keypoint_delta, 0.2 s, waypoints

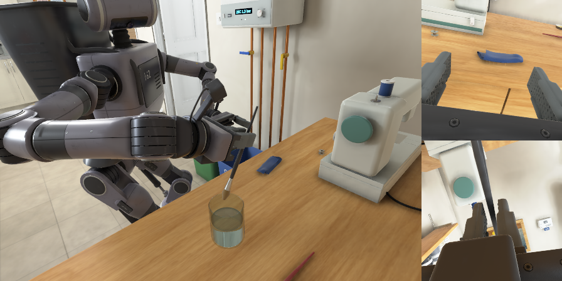R 52 225 441, 70 36 62, -62 -11 77, 17. L 80 402 862, 63 7 -77, -77 1 -63, 94. Camera 1227, -3 46 89, 100 7 0

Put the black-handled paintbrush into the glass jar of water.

R497525499490499513510502487 L500500500
